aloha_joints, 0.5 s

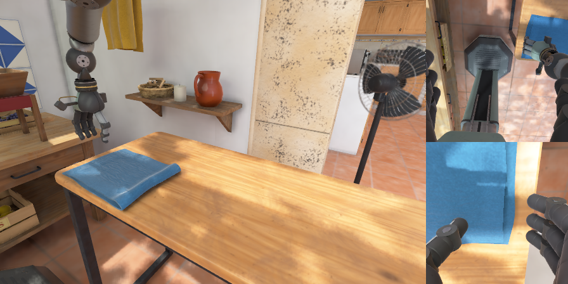R joints 85 52 -105 119 -75 -12 64, 418 -247 872, 0 -1 -100, -4 100 -1, 65, tips 0 -42 145, 23 41 147, 0 41 147, -23 41 147. L joints 151 -8 -122 75 -69 68 -102, 482 -63 1307, 0 0 -100, 0 -100 0, 126, tips 0 76 145, 23 -74 147, 0 -74 147, -23 -74 147. Torso joints 776. Camera 18 -933 1154, 79 47 -39, 52 -86 2
[2.630, -0.145, -2.130, 1.313, -1.204, 1.187, -1.774, 1.00, 0.000, 0.076, 0.145, 0.023, -0.074, 0.147, 0.000, -0.074, 0.147, -0.023, -0.074, 0.147, 1.484, 0.905, -1.834, 2.082, -1.314, -0.215, 1.115, 0.52, 0.000, -0.042, 0.145, 0.023, 0.041, 0.147, 0.000, 0.041, 0.147, -0.023, 0.041, 0.147, 0.776]

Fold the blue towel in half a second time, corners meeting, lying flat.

[2.633, -0.148, -2.134, 1.309, -1.204, 1.193, -1.777, 1.00, 0.000, 0.076, 0.145, 0.023, -0.074, 0.147, 0.000, -0.074, 0.147, -0.023, -0.074, 0.147, 1.591, 0.882, -1.969, 2.092, -1.241, -0.188, 0.381, 0.49, 0.000, -0.040, 0.145, 0.023, 0.040, 0.147, 0.000, 0.040, 0.147, -0.023, 0.040, 0.147, 0.774]
